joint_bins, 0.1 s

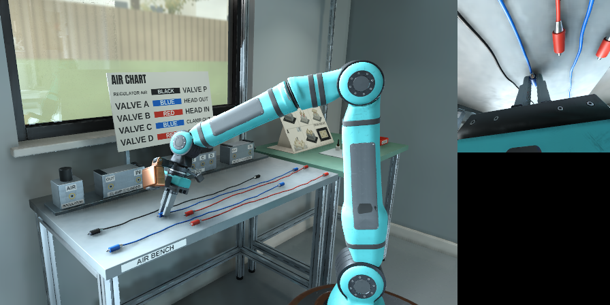R joints -29 1 116 25 52 -70, 567 366 18, 4 40 -91, -100 10 0, 13. Camera -278 1014 483, 64 -73 -25, -75 -66 1

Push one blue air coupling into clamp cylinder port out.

128 127 126 127 130 129 0
